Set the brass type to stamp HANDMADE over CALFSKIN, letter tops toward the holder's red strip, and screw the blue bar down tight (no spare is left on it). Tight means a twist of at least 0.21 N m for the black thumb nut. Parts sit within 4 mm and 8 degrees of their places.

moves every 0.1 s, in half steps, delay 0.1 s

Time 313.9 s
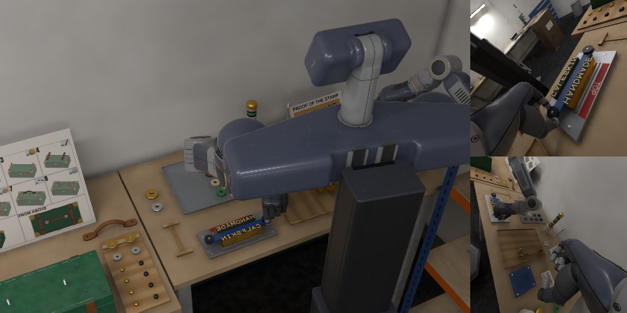C542 R607762584500600500409500541020t517522606i517571607m506544575r490540566l478539560e674737517 L524827548500600493511507599009t519470624i515436626m507455563r490457556l478459551e476751532

L492500497499522502500
L492500497499516502500
hold
Lt495463482i508542476
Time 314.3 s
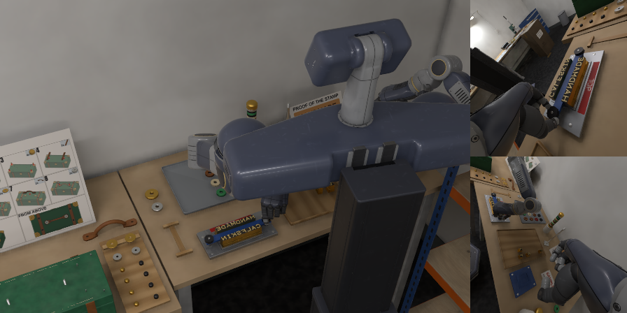C542 R607762584500600500409500541020t517522606i517571607m506544575r490540566l478539560e674737517 L523827548499600493523507597010t519470624i515435626m507455563r490457556l478459551e479751534

hold
hold
L499500497500500500500
hold
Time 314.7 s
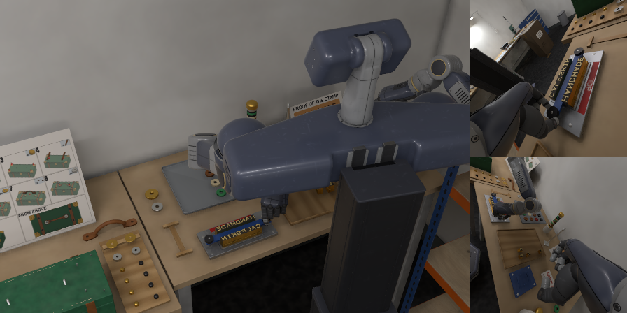C542 R607762584500600500409500541020t517522606i517571607m506544575r490540566l478539560e674737517 L523827548499600494523507597010t519470624i515436626m507455563r490457556l478459551e479751534

hold
hold
L499500497500500500500
Lt494463482i508543476
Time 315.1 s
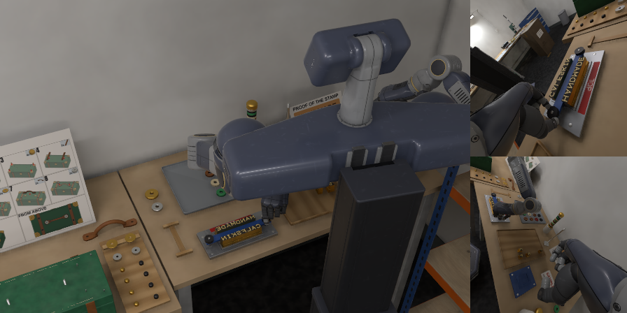C542 R607762584500600500409500541020t517522606i517571607m506544575r490540566l478539560e674737517 L524827548499600494522506597009t519470624i515436626m507455563r490457556l478459551e479751533

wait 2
Lt495473489i506532485
Lt498492498i502510498
Lt500501500i500499500
Lt500502500i500498500
Lt499503500i500497500
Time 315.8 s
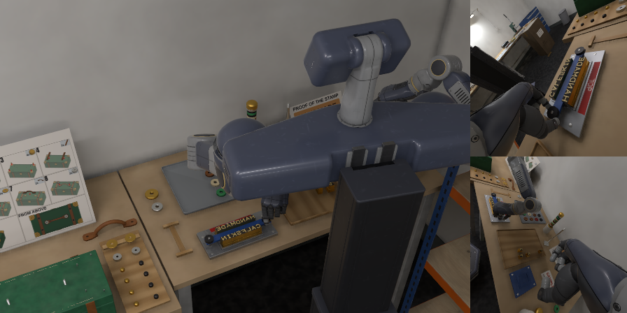C542 R607762584500600500409500541020t517522606i517571607m506544575r490540566l478539560e674737517 L524827548499600494521506598012t520471624i515434626m507455563r490457556l478459551e478751533

Lt499504500i500496500m500500501
Lt497508500i501493499m500501505r500501502l501502503
Lt495507500i500496499m500501506r500502506l500502505
Lt496504500m499500506r500502504l500501504
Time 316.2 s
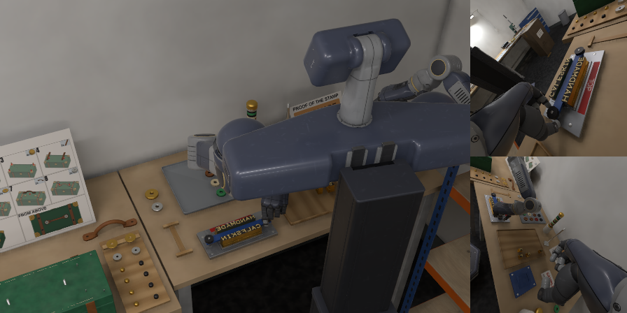C542 R607762584500600500409500541020t517522606i517571607m506544575r490540566l478539560e674737517 L524827548499600494522506597020t518477624i515428626m507456566r490457557l479460552e479751533

Lt498500500i500501500m499500506r500502506l500501502
L498498499500496500500m500500505r500501505l500500502
L494500498500470500500m500500502
L491500497500440500500m500500502l501500502
